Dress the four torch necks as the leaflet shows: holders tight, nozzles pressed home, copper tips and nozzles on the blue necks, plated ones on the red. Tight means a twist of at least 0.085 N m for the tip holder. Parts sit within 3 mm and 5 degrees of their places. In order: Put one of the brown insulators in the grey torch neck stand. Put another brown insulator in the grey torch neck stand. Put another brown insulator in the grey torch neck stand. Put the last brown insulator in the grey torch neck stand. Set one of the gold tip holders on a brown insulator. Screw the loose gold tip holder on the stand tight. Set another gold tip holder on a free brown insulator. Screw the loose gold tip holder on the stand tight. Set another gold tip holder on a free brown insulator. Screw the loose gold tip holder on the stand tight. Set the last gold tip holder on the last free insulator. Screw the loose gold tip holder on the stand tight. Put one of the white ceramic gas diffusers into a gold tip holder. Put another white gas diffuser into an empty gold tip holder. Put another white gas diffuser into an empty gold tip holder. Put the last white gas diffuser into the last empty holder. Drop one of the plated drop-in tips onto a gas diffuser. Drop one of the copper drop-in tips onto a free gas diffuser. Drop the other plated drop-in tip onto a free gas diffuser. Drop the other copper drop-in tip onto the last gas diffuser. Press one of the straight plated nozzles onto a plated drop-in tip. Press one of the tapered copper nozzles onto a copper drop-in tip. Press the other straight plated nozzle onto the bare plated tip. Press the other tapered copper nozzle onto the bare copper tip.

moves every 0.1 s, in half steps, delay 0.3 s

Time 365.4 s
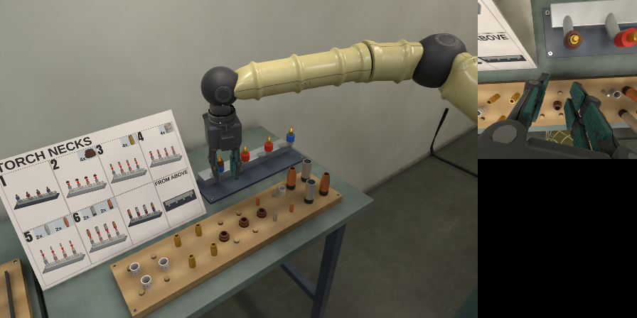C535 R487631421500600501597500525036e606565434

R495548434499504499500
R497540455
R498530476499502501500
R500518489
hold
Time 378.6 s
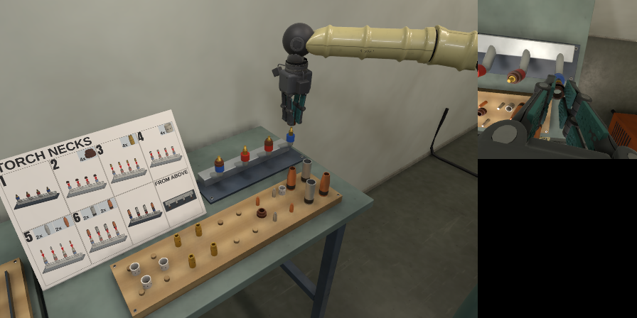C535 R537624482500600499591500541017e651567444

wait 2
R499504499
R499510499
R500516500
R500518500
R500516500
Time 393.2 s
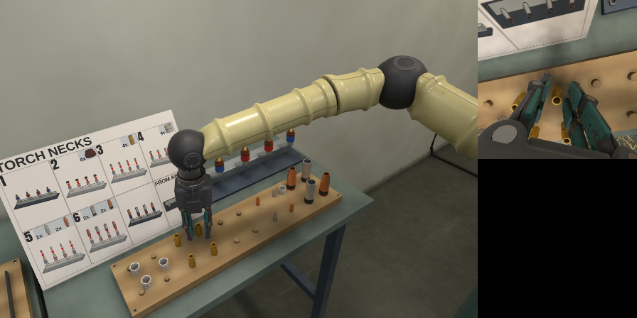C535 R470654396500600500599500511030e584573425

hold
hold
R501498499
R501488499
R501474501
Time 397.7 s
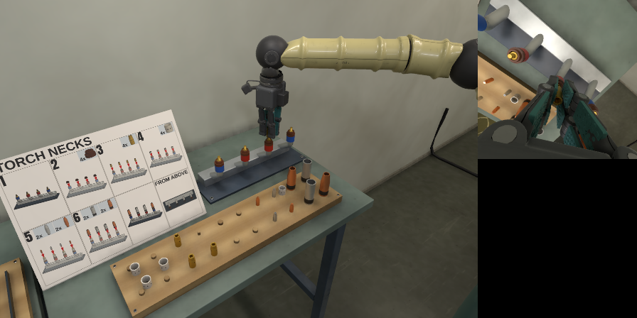C535 R518628469500600500556500583010e636571444

R499502499
hold
hold
R499502499500542500500
R499502499500584500500e499494499
R499502499500600500500
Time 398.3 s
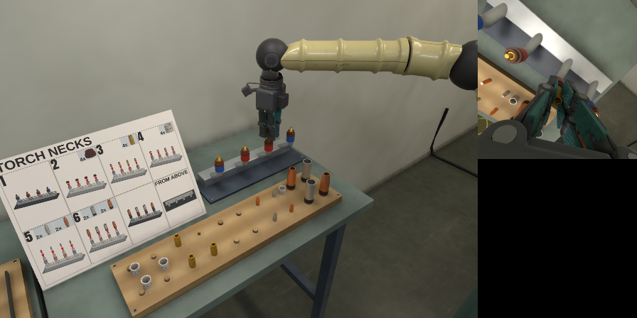C535 R518629469500600500556500583010e636571444

R499502499500602500500
R499502499500604500500
R499502499500602500500
R499502499500602500500
R499502499500602500500
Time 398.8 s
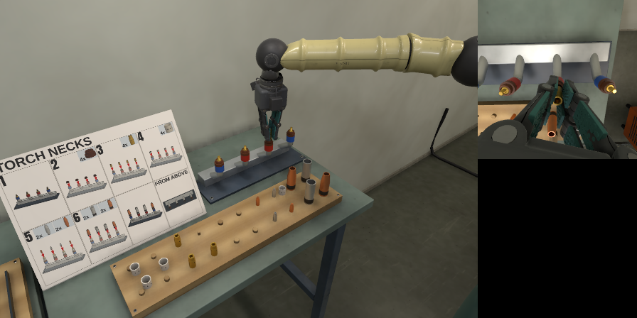C535 R518629469500600500598500519010e636568443

R499502499500604500500
R499502499500602500500
R499502499500602500500
R499502499500602500500
R499502499500602500500
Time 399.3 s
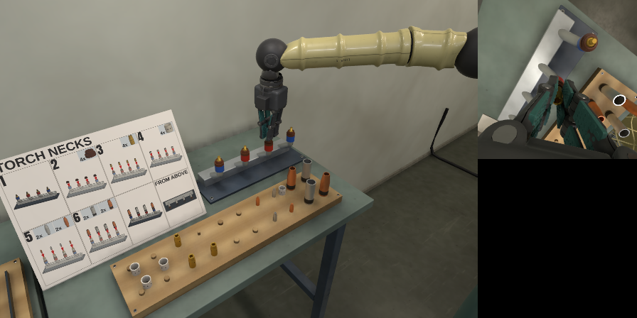C535 R518629469500600500571500430010e635563441

R499502499500604500500
R499502499500604500500e496482493
R499502499500606500500
R499502499499606501500
R499502499500606500500
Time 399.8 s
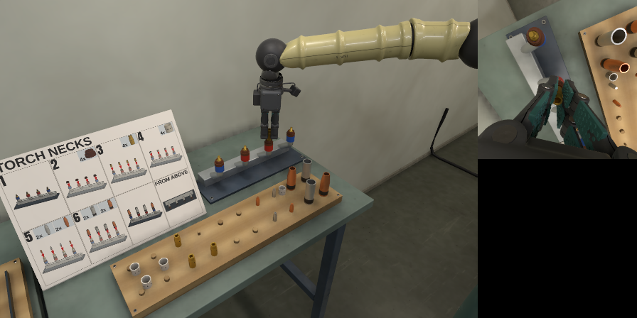C535 R518629469500600500483500401010e634556439

R499502499500608500500
R499504499500608500500
R499504499500606500500
R499504499500606500500
R499504499500608500500
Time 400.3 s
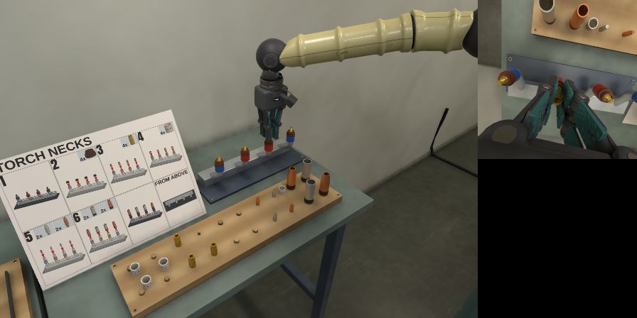C535 R518629469500600500408500462010e632550436

R499504499500608500500
R499504499499606499500
R500504497500610500500
R500504497500608500500
R499504499499588499500
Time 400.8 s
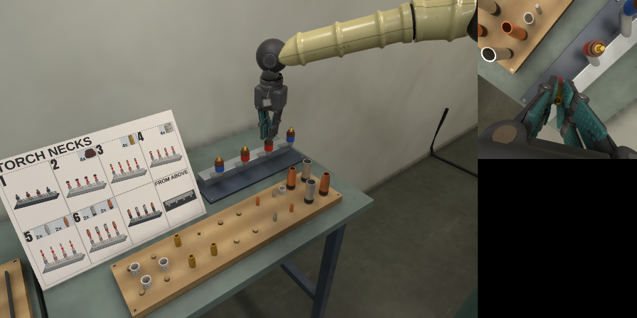C535 R518629469500600500418500557010e628541431

R500504500499562499512
R500504500500532500500
hold
hold
R500498497500490500500
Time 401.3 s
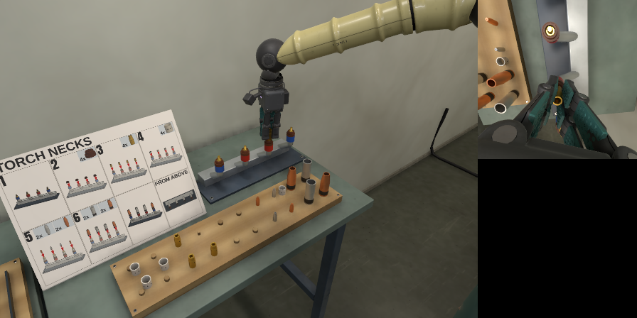C535 R518629469500600500483500598014e624533426

R500498497500448500500
R500498500500408500500
R500500503500392500500
R500502500500390500500
R497500497500390500500
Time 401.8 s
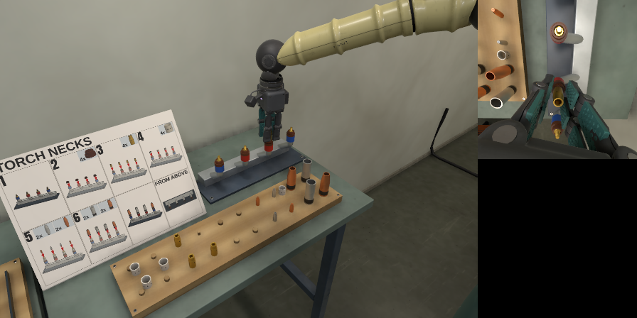C535 R518629468500600500459500591022e625534426

R499500499500392500500
R500500500500392500500
R500500500500392500500
R500500500500394500500
R500500500500394500500
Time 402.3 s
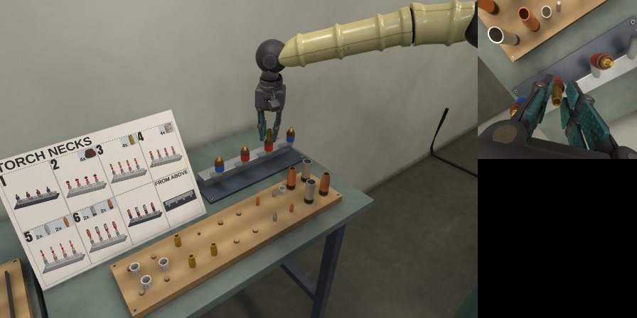C535 R518629469500600500401500512022e630544433

R500500497500394500500
R499500499500396500500
R500500500500398500500
R500500500500398500500
R500500500500396500500
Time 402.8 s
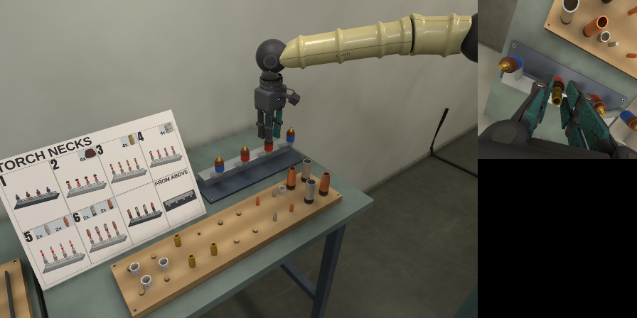C535 R518629469500600500436500423022e633552437

R499500499500396500500
R499500499500396500500
R499500499500396500500
R500500500500398500500
R500500500500398500500
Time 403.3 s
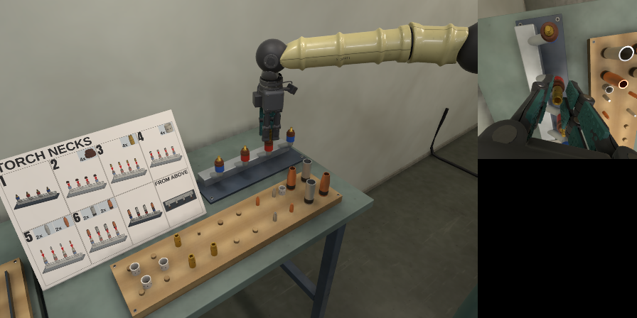C535 R518629469500600500528500404022e635559440

R500500500500398500500
R500498500500396500500
R500500500500396500500
R499500499500396500500
R499500499500404500500
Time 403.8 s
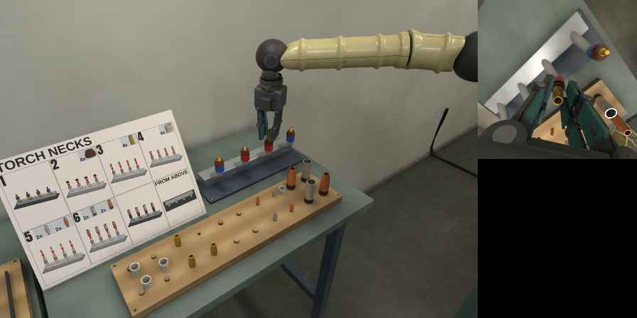C535 R518629469500600500595500468022e635565442

R500500500500420500500
R501500499500442500477
R501500499500472500500
hold
hold
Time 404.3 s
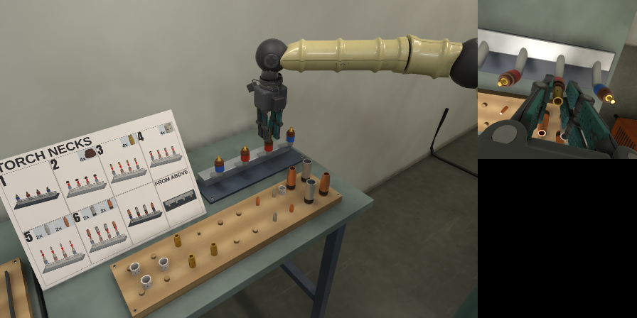C535 R518629469500600500586500551022e636570443

hold
hold
R499498499500516500500
R499498499500556500500
R499498499500588500500
R499498499500602500500
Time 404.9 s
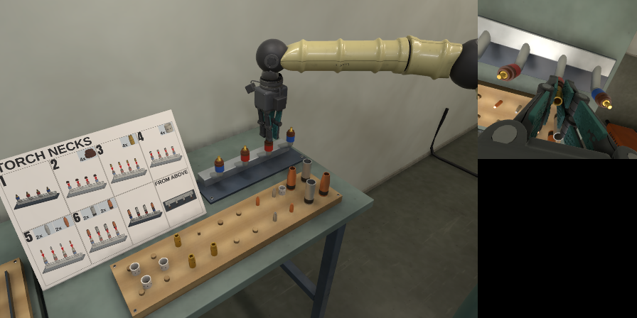C535 R519630469500600500582500557011e636570443

R499500499500604500500
R499500499500604500500e499486496
R499500499500604500500
R499500499500604500500
R499500499500604500500
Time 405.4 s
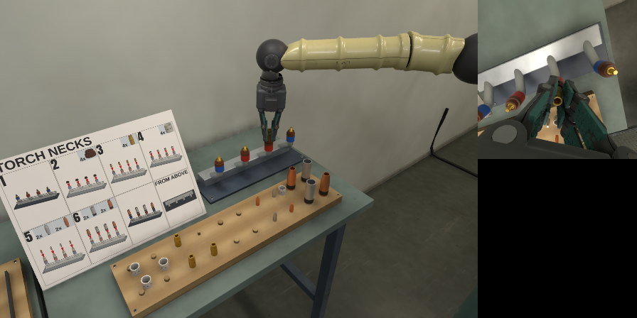C535 R518629469500600500599500484011e636566442

R499500499499604499500
R499500499499604499500
R499500499500604500500
R499500499500604500500
R499500499499604499500
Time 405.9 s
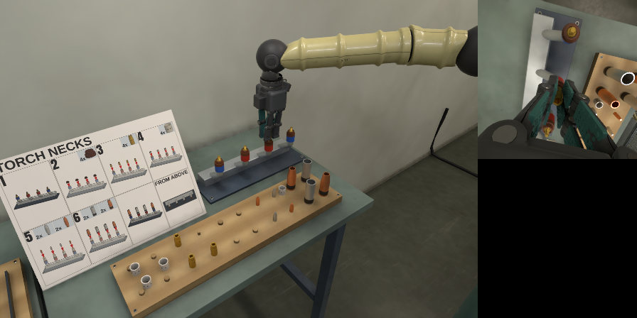C535 R518629469500600500542500409011e635561441

R499500499499602499500
R499500499500602500500
R500500497500604500500
R500500497500606500500e493478490
R500500497499608499500
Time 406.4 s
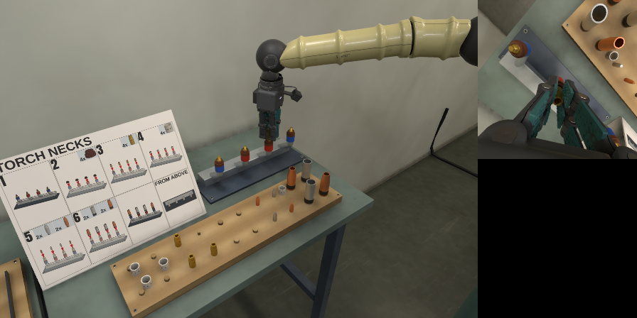C535 R518629469500600500449500414011e633554438

R500500497499608499500
R500500497500608500500
R500500497500608500500
R500502497499608499500
R500502497499610499500
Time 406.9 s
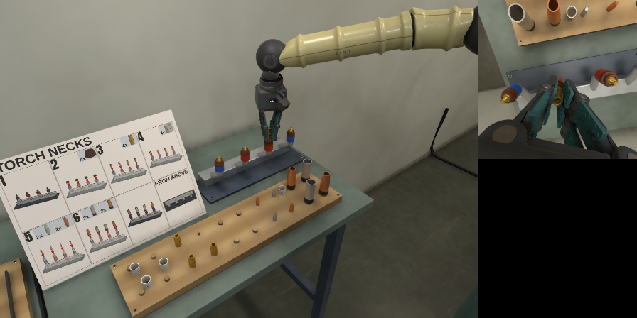C535 R518629469500600500400500497011e631547435

R500502497500608500500
R500502497500600500500
R499502499499580499500
R499502499499554499512
R499502499500526500500
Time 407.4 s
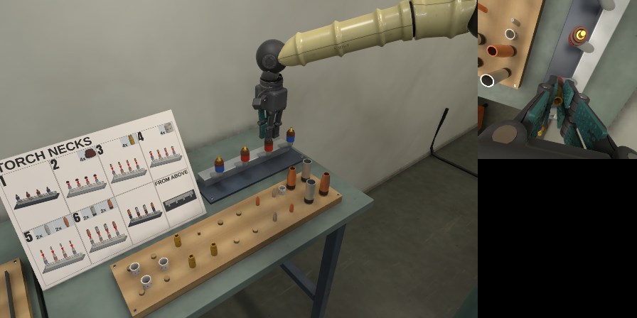C535 R518629469500600501445499583011e627537429

hold
hold
hold
hold
hold
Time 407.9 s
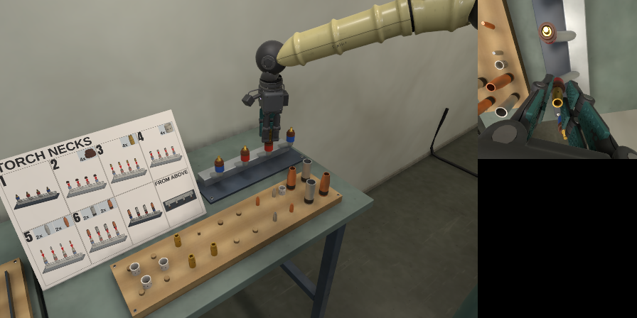C535 R518630469500600500485500599023e624533426

hold
R503498500
hold
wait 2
R500500500500454500500
R500498500500408500500
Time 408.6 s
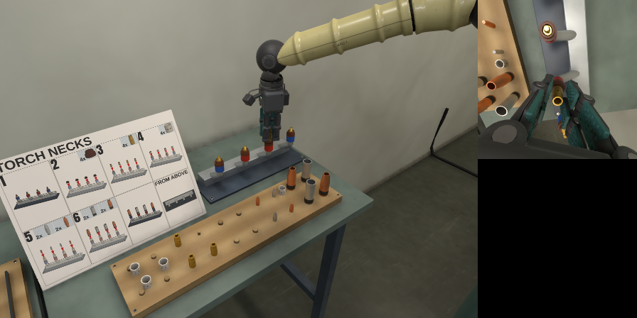C535 R519630469500600500484500599023e624533426

R500500500500392500500
R500500500500390500500
R499500499500390500500
R500500500500390500500
R500502500500392500500
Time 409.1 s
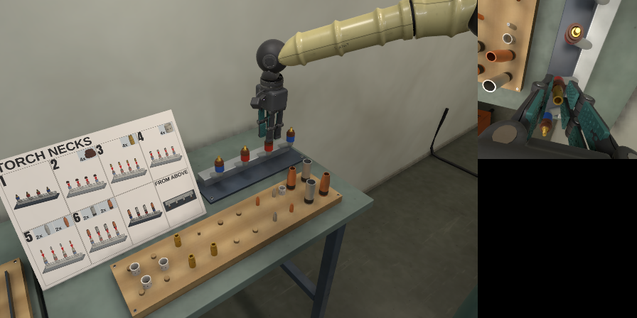C535 R519629469500600500436500577023e627538430

R499500499500394500500
R499500499500396500500
R500500500500396500500
R500500500500396500500
R499500499500396500500
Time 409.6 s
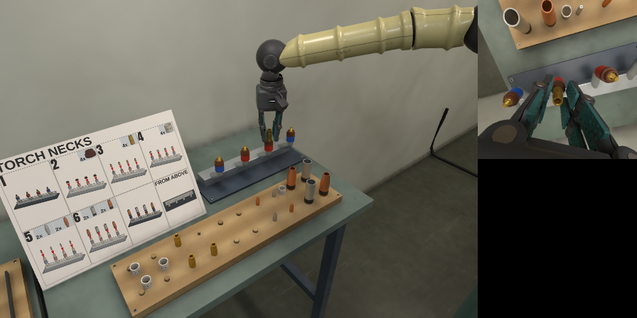C535 R518629469500600500401500485023e632548435

R500500500500394500500
R500500500500394500500
R500500500500396500500
R499500499500396500500
R499500499500396500500
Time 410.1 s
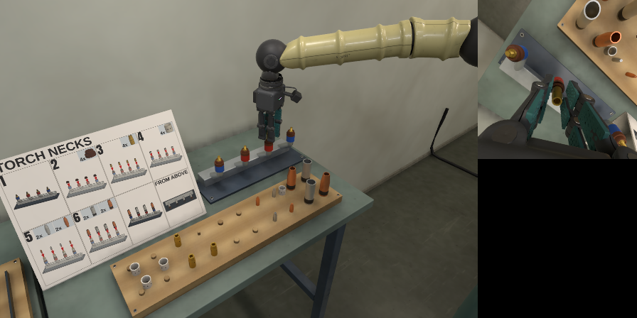C535 R518629469500600500458500409023e634556439

R500500500500394500500
R500500500500394500500
R500500500500396500500
R500500497500396500500
R499498499500396500500
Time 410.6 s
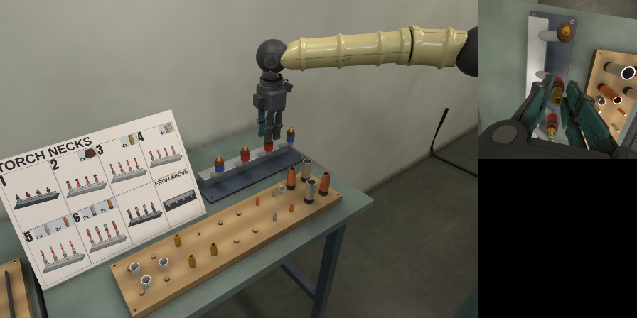C535 R518629469500600500552500415023e635562441

R500500500500396500500
R500500500500394500500
R500500500500394500500
R499500499501398501500
R499500499501414499500
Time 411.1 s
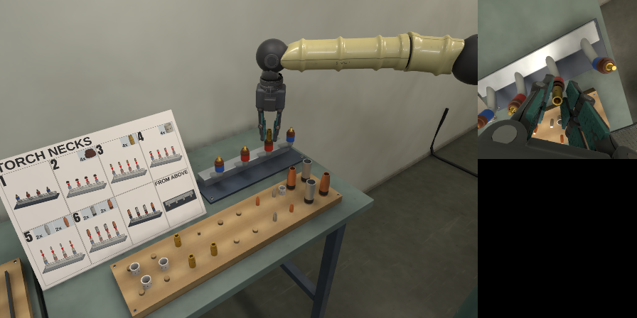C535 R518629469500600500600500496023e636568443

R500500500501434499477
R499498499500462500500
hold
hold
R500498500500506500500
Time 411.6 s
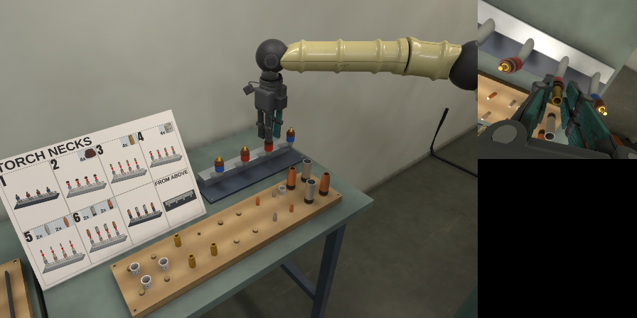C535 R518629469500600500569500572018e636571444

R500498500500540500500
R500500500500580500500
R500500500500600500500
R500500500500604500500e500488497
R500500500500606500500
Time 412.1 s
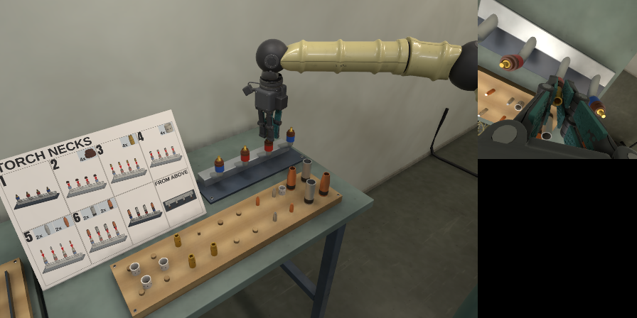C535 R518630469500600500573500568011e636571444

R500500500500604500500
R500500500500604500500
R500500500500606500500
R500500500500606500500
R500500500500604500500
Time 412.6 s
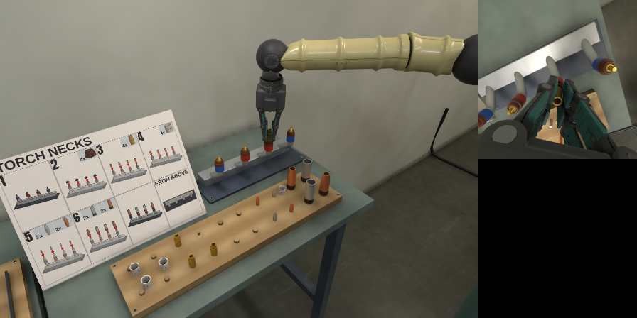C535 R518630469500600500598500478011e636567443

R500500500500604500500
R500500500500604500500
R500500500500604500500
R500500500500606500500
R500500500500606500500e496482493
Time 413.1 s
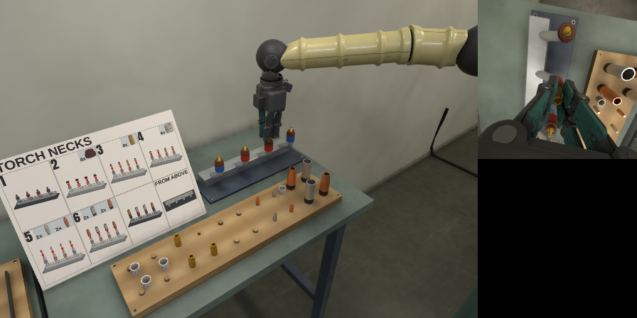C535 R518630469500600500536500407011e635561441

R500500500500604500500
R500500500500604500500
R500500500500606500500
R500500500500606500500
R500500500500604500500
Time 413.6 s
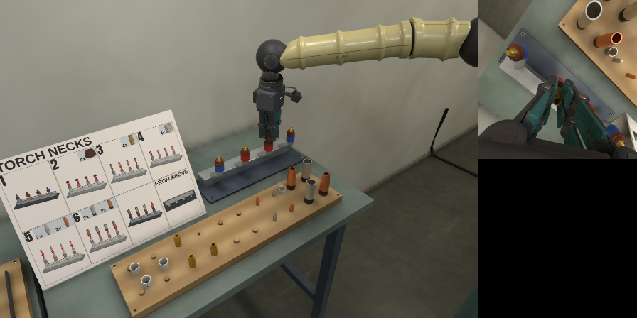C535 R518630469500600500442500418011e634555438

R500500500500604500500
R501502499500604500500
R501502499500606500500
R501502499500610500500
R501502499499610499500
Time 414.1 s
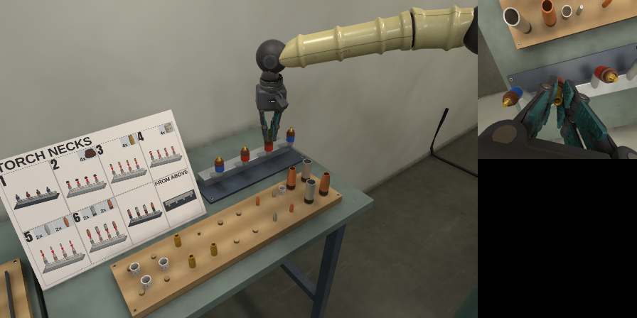C535 R518629469500600500400500504011e631547435

R501502499499608499500
R501502499499594499500
R501502499499574499512
R503502500499544499500
hold
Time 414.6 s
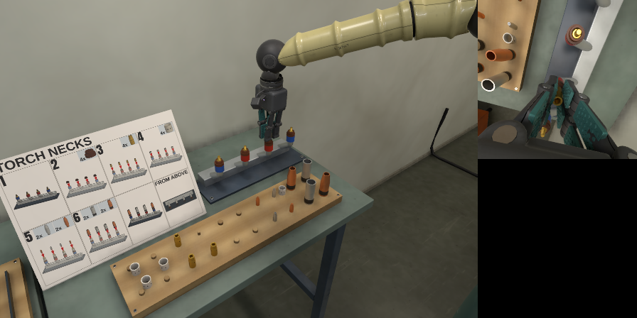C535 R518629469499600500450500587011e627537429

R500498500500502500500
hold
hold
R499500499500454500500
R499500499500410500500
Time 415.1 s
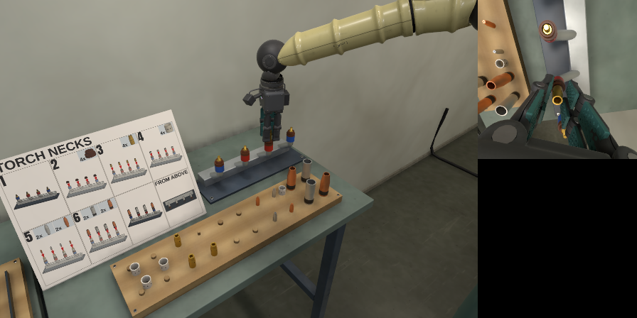C535 R519630469500600500484500599023e625534427

R500500500500394500500
R500500500500392500500
R499500499500392500500
R500500500501390501500
R500500500501392501500
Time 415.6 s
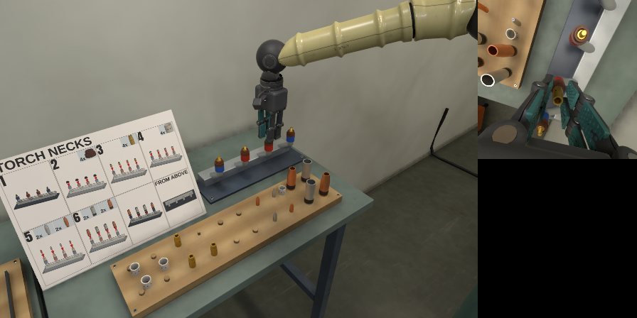C535 R519630469500600500429500570023e628539430

R500500500500392500500
R500500500500392500500
R499500499500394500500
R499500499500396500500
R499498499500398500500
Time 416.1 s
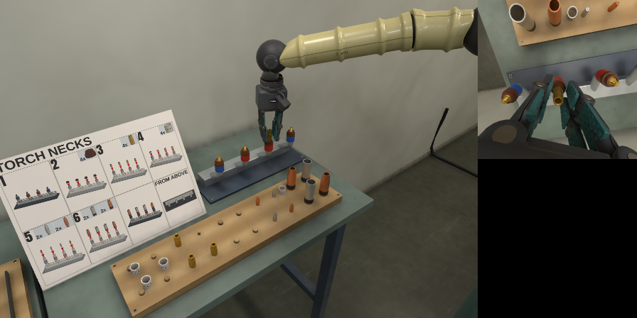C535 R519630469500600500403500477023e632548435

R500500500500396500500
R500500500500396500500
R500500500500396500500
R499500499500398500500
R499500499500398500500
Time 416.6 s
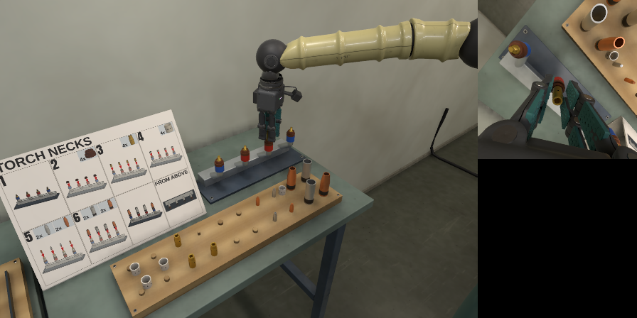C535 R519630469500600500466500406023e634556439

R500500500500396500500
R500500500500396500500
R500500500500396500500
R500500500500398500500
R499500499500396500500
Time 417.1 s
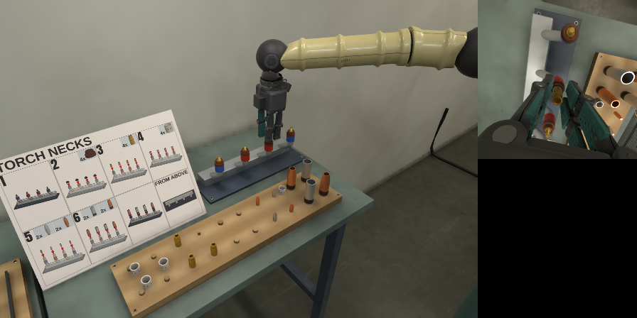C535 R518630469500600500558500419023e635562441

R499500499500396500500
R500498500500398500500
R500500500501398501500
R500500500501400501500
R500500497501416499500
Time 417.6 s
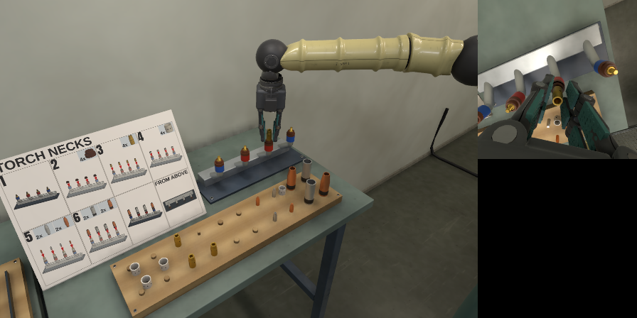C535 R518630469500600500600500503023e636568443

R499500499501438499477
R499500499500466500500
hold
hold
R500500500500508500500
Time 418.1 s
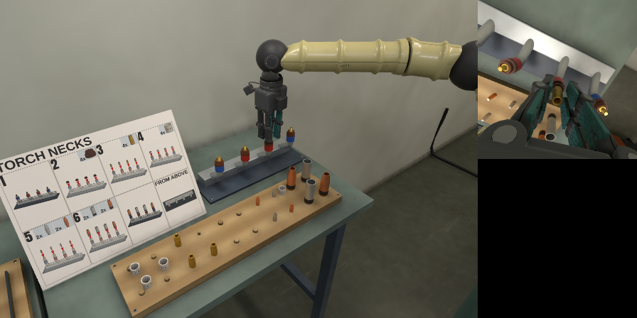C535 R518630469500600500571500570020e636571444

R500500500500544500500
R500500500500582500500
R500500500500600500500e500488497
R500500500500604500500
R500500500500604500500
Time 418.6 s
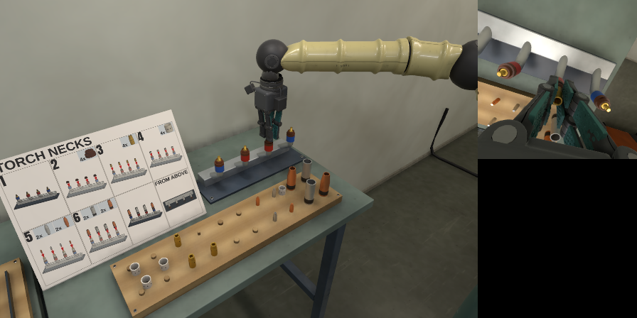C535 R518630469500600500584500554010e636571444

R500500500500604500500
R500500500500604500500
R500500500500604500500
R500500500500604500500
R500500500500604500500
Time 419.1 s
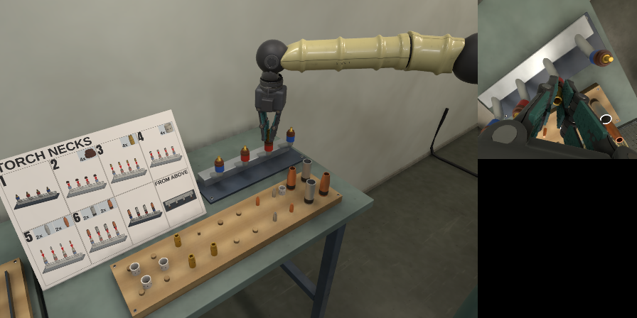C535 R518630469500600500592500461010e636566442

R500500500500604500500
R500500500500602500500e499486496
R500500500500604500500
R500500500500604500500
R500500500500604500500
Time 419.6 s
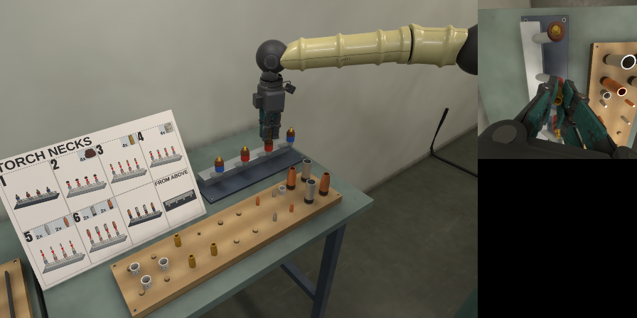C535 R518630469500600500520500402010e635560441

R500500500500604500500
R501500499500604500500
R501500499500604500500
R501500499500604500500
R501500499500606500500
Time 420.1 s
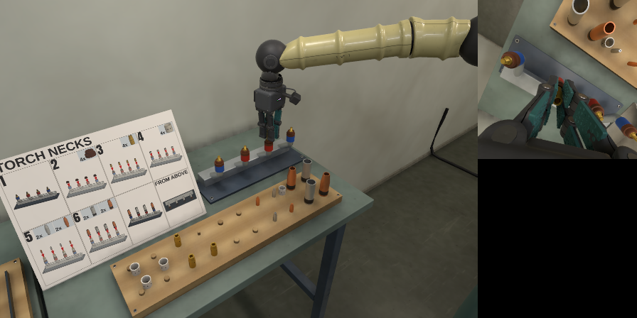C535 R518630469500600500430500429010e633555438

R501500499500608500500
R501502499500608500500
R501502499500608500500
R501502499500608500500
R501502499500610500500
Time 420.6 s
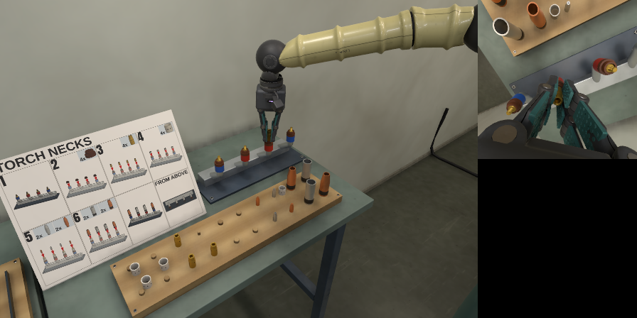C535 R518630469500600500402500521010e631547435

R501502499499610499500
R501502499499602499500
R501502499500566500500
R501502499501526499512
hold
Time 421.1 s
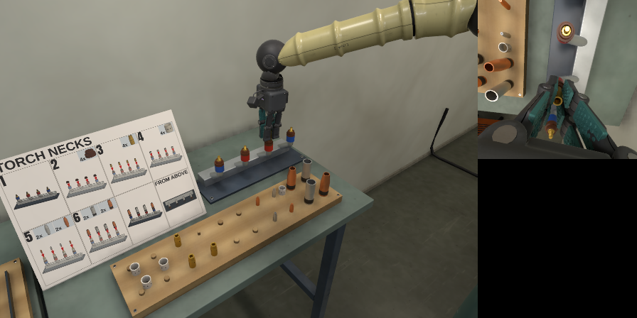C535 R518630469499600500465500594010e627537429

hold
R500498500
hold
hold
hold
